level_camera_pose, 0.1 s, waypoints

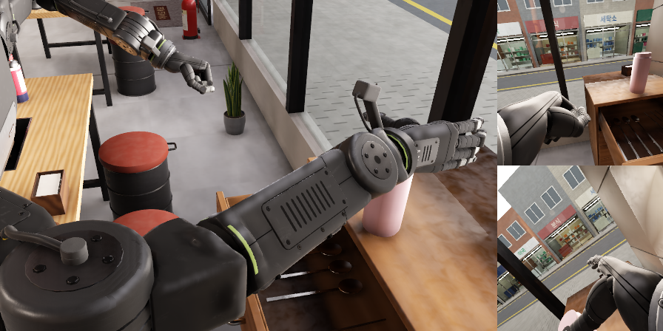R 233 296 558, 15 18 97, 99 0 -15, 81, tips 13 -31 89, 18 110 90, 3 111 91, -11 111 87, -26 105 69. L -90 445 922, 33 81 -48, -90 11 -43, 0, tips 29 -55 85, 17 -35 53, 4 -34 54, -8 -32 49, -18 -32 46. Camera 1601, 0 56 83, 100 -1 0
R558574390515518597599500485081t500500500i500500500m500500500r500500500l500500500 L478611480533581452410511457000t500500500i500500500m500500500r500500500l500500500

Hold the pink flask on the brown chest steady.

R558574390515518597599500484081t499500501 L475632475538587468409529472000t500499501m500501501l500500501
